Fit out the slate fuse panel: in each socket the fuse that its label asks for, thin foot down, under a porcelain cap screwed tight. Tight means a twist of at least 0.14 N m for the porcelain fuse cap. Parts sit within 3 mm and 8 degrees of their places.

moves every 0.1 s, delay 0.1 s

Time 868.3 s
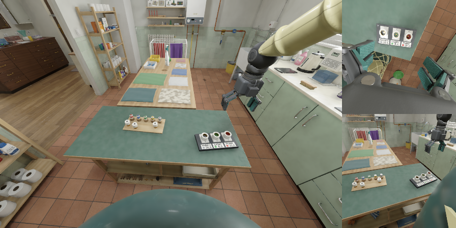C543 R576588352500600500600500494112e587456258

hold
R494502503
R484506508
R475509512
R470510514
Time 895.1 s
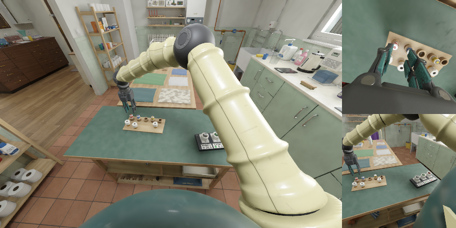C543 R426634403501600499600499493038e515523340

R494520501e498518507
R499512500e503510506
hold
R501499500
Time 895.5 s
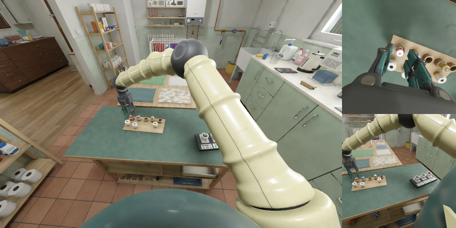C543 R423640404500600500600500493038e513532343

hold
R500501500
R501505499
R501510498
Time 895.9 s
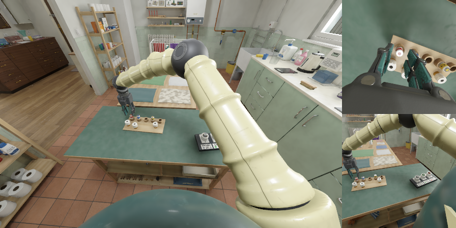C543 R423641404500600500600500493038e513532343

R501513498
R501514499
R502513500e503509504
R502511501e505512506
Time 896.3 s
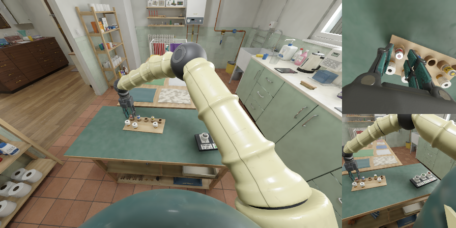C543 R423646404500600500600500493038e513534344

R502507501
hold
R499499499
hold
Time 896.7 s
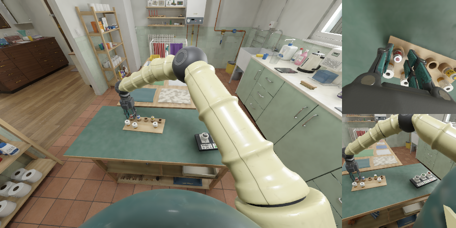C543 R424649404500600500600500493038e514537345

hold
hold
R499499500
R498498500
hold
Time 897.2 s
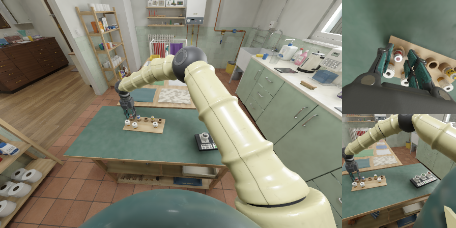C543 R424648404500600500600500493038e514537345

hold
hold
R500500500500500500475
hold
hold
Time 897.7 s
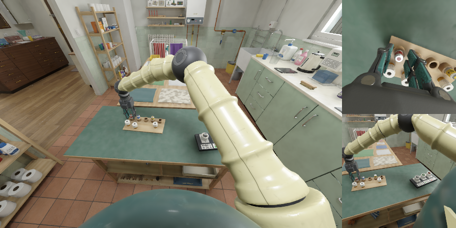C543 R423648404500600500600500493036e514537345

hold
hold
R500500500500500500492
hold
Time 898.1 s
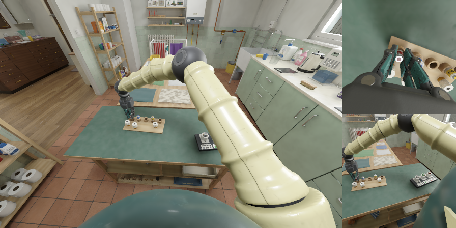C543 R423648404500600500600500493018e514537345

hold
R500490500
R500480500
R501473499
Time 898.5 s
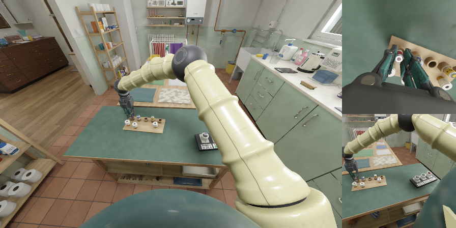C543 R423645404500600500600500493018e514536344

R503471498e508484496
R514470496e518478497
R526474493e527473496
R536477491e534471496
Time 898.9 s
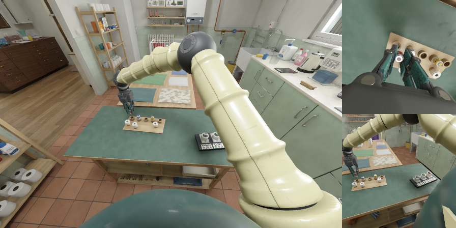C543 R428633403500600501600500493018e518528343

R542482489e538472495
R546486489e541474494
R548489489e542477494
R547491489e540479493
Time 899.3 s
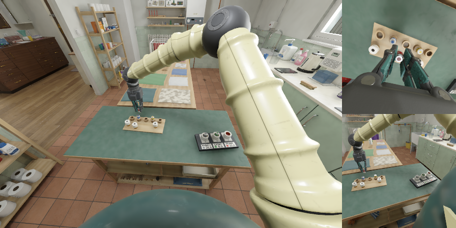C543 R446626398500600501600500494018e535515340

R547493488e539481492
R546493487e539482490
R546491488e539482488
R546492488e538485488
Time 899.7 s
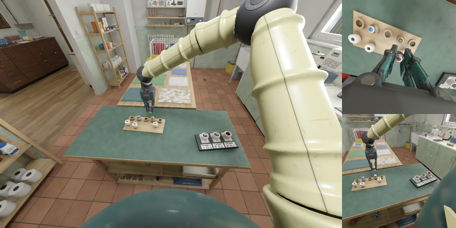C543 R467622393500600501600501494018e552506336

R545494489e537487488
R546496489e537489487
R547497488e539489486
R547498488e538491486
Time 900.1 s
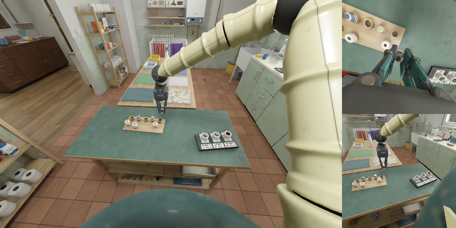C543 R487620387500600500600501493018e570499330

R546498489e537492485
R546499488e537494483
R546499488e537494482
R546498487e537495481
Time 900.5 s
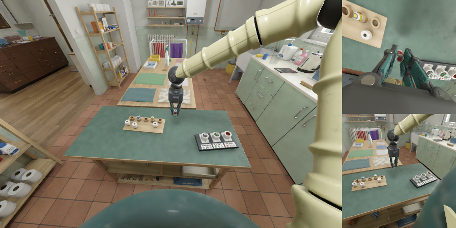C543 R508619382499600500600501493018e587495323

R548498487e538496479
R547499486e538498478
R546499487e536499477
R546500486e536500476
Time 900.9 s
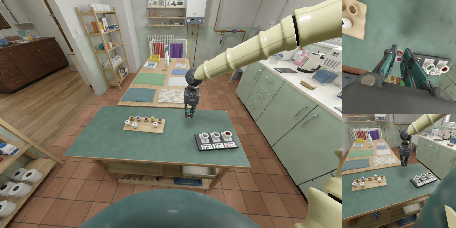C543 R529619376499600500600501494018e604494314

R546502485e536501475
R546502486e535503475
R546501488e534504475
R545502490e532506475
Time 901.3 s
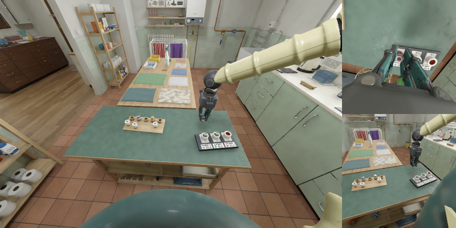C543 R549619370499600500600501494018e621495303

R546504489e532508474
R546506488e532510473
R546507488e531510473
R543508488e528511475
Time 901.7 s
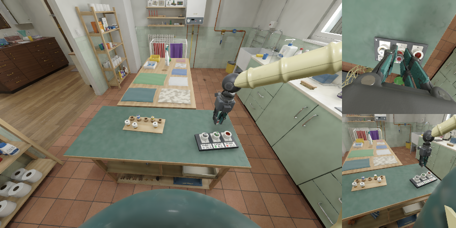C543 R570622365499600500600501494018e636499290

R538508490e524511477
R533509491e520511481
R528511493e516510486
R517516496e508508497
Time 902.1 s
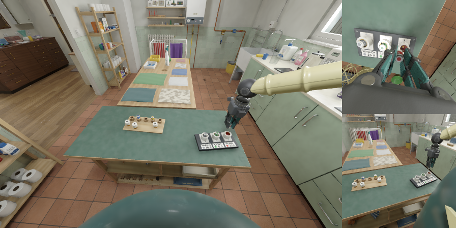C543 R586626360499600500600501493018e648504280

R507519499e502507506
R501512501
R499503500
hold
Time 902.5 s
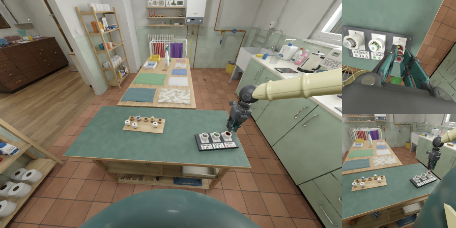C543 R590632360500600500600500493018e650507280

hold
hold
hold
hold
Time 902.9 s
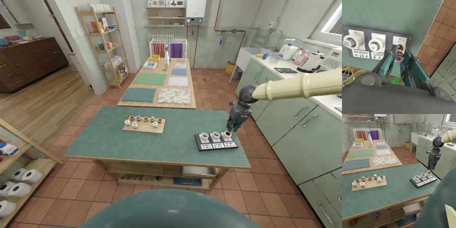C543 R589632359500600500600500493018e650507280

R499499501
hold
R499500500
hold
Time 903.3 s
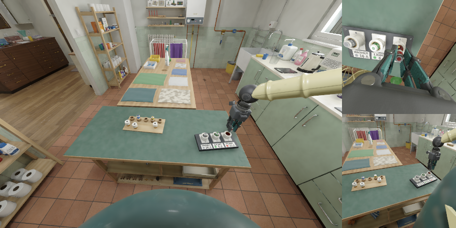C543 R589632360500600500600500493018e650507280

hold
R500504500
R500509500
R500513501
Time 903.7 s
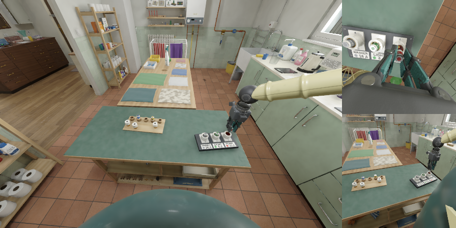C543 R590633360500600500600500493018e650507281

R499513501
R499512500
R499509500
R500505500
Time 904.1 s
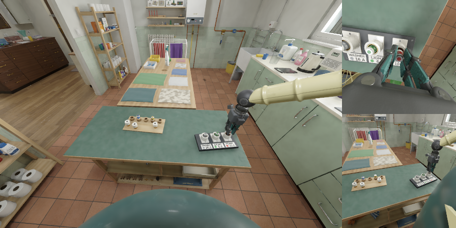C543 R589639360500600500600500493018e649509284

R500501500e503503499
hold
R499499499
hold
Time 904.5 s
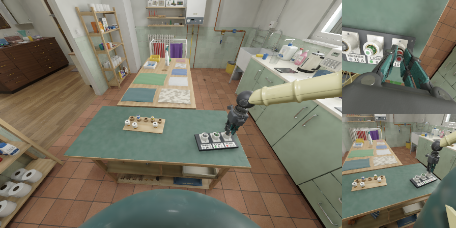C543 R589640360500600500600500493018e649510285

hold
hold
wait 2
R499501499
R499503499
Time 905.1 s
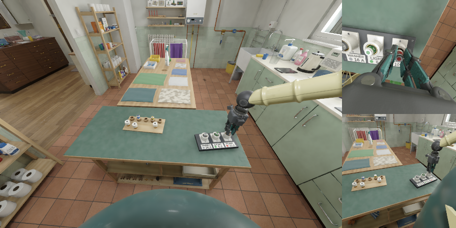C543 R589640360500600500600500493018e649510285

R499505499
R499505500
R499505500
R499504500
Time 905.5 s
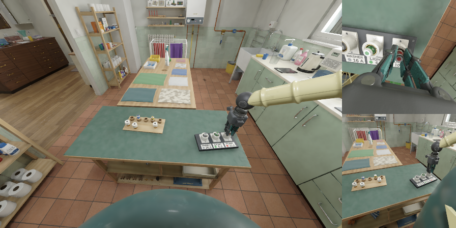C543 R589642360500600500600500493018e649510286

hold
hold
hold
R499500500500500500533
hold
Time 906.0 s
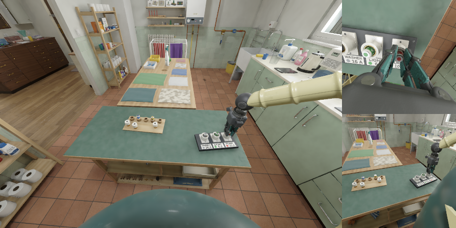C543 R589643360500600500600500493018e648510287

hold
hold
hold
hold
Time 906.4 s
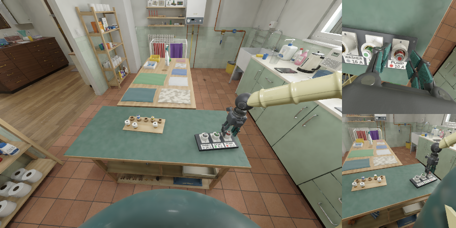C543 R589643360500600500600500493051e648510287

hold
hold
R500489499
R499478500e504494487
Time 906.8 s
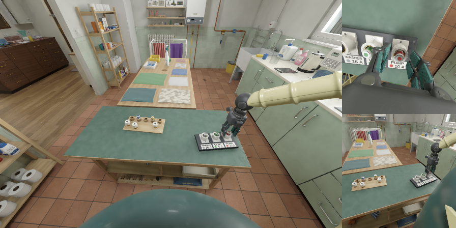C543 R589643360500600500600500493051e648510287

R497471500e503493485
R493470501e499490488
R480475504e489487501
R466481507e480485515
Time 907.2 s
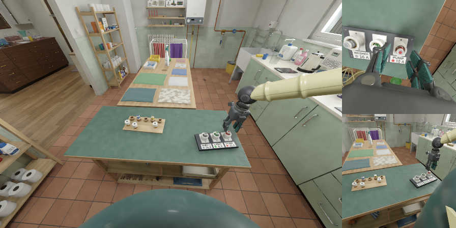C543 R588631360500600500600500494051e649507281

R457486509e473485523
R453489509e470486526
R453491510e469488527
R454493512e468490527
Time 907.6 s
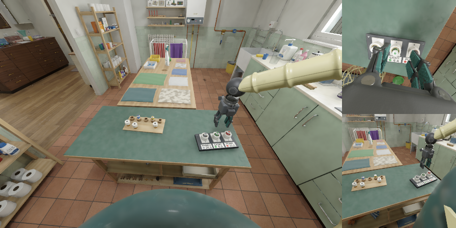C543 R571625363501600500600499493051e638500290

R453496512e467492527
R451498510e466494527
R450499508e464495527
R450500507e463496526
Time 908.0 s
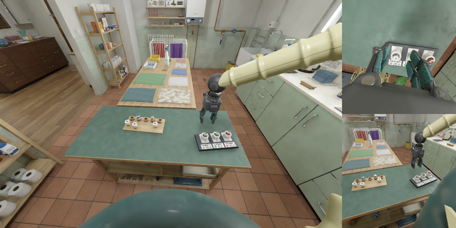C543 R550623368501600500600499493051e622496302

R451500509e463497524
R451500510e464499523
R452500510e464501522
R453502509e464502521
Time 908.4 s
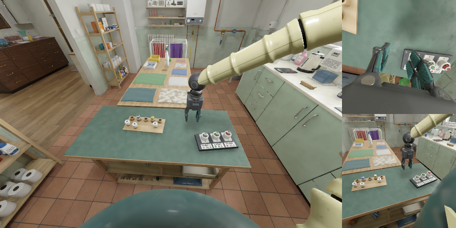C543 R528622372501600500600499494051e605494313

R454504510e463504521
R453505512e462506521
R452507511e461508520
R452507510e462508518
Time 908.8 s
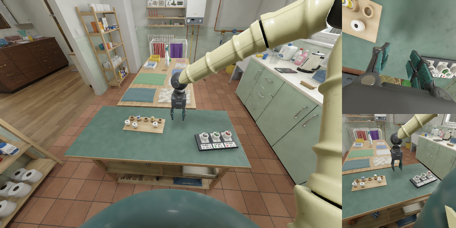C543 R507624377501600500600499493051e587496323

R453509509e461510518
R454512510e461512518
R458516510e463515517
R463517509e467515514
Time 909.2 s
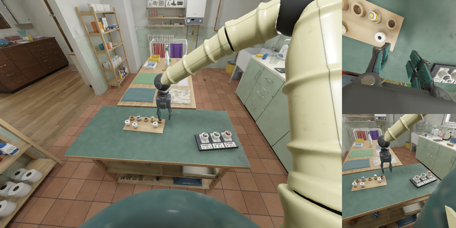C543 R486628381501600500600499493051e569501332

R470519506e472515512
R477522505e478516512
R487523504
R496521502
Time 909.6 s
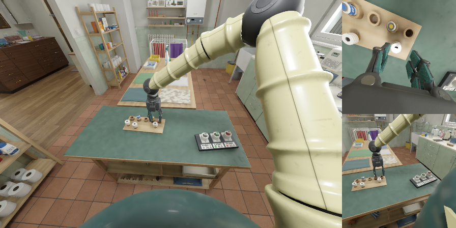C543 R472637384501600500600499493051e556508338

R500512501
hold
hold
hold
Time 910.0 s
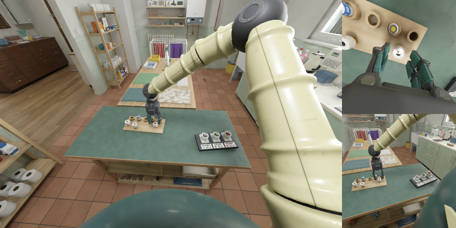C543 R471643385500600500600500493051e553511340

hold
hold
R500500500
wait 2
R500505500
R500510499
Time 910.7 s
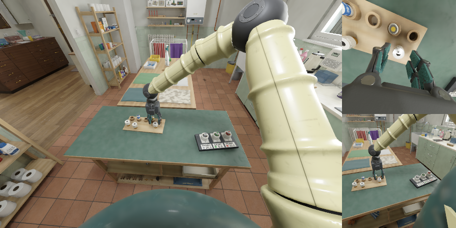C543 R471643385500600500600500493051e554511340

R500513499
R500513499
R500512499
R500511500e500508504
